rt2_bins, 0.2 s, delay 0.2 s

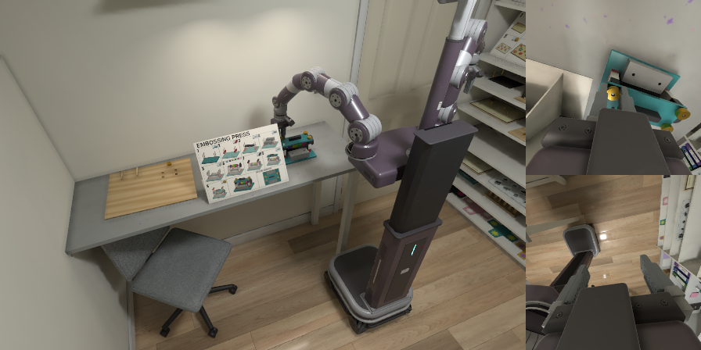R 230 -469 329, 0 -1 -100, 0 -100 1, 94. L 519 372 116, 1 0 -100, 15 -99 0, 23. Base. Camera -843 909 1094, 73 -23 -65, -34 -94 -5

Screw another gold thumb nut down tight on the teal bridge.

0 128 128 128 128 128 128 1 128 128 128 128 128 128 161 128 128 128
